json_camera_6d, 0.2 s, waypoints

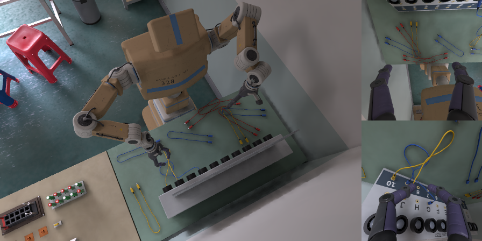R -81 217 1197, 42 55 72, 53 -79 30, 25, tips 0 -21 146, 0 20 146. L 293 -97 1047, -1 34 94, -89 42 -16, 126, tips 0 75 146, 0 -74 147. Base. Camera 2144, 1 -35 -94
{"right": {"position": [-0.081, 0.217, 1.197], "rotation": [-0.739, -0.252, 0.625, 0.527, -0.795, 0.302], "gripper": 0.025, "thumb": [0.000, -0.021, 0.146], "index": [0.000, 0.020, 0.146]}, "left": {"position": [0.293, -0.097, 1.047], "rotation": [0.449, 0.841, -0.303, -0.893, 0.419, -0.161], "gripper": 0.126, "thumb": [0.000, 0.075, 0.146], "index": [0.000, -0.074, 0.147]}, "base": [0.000, 0.000, 0.000]}

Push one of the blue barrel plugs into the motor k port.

{"right": {"position": [-0.090, 0.204, 1.211], "rotation": [-0.800, -0.140, 0.583, 0.387, -0.863, 0.324], "gripper": 0.024, "thumb": [0.000, -0.020, 0.146], "index": [0.000, 0.020, 0.146]}, "left": {"position": [0.293, -0.097, 1.047], "rotation": [0.449, 0.840, -0.304, -0.893, 0.419, -0.161], "gripper": 0.126, "thumb": [0.000, 0.075, 0.146], "index": [0.000, -0.074, 0.147]}, "base": [0.000, 0.000, -0.001]}
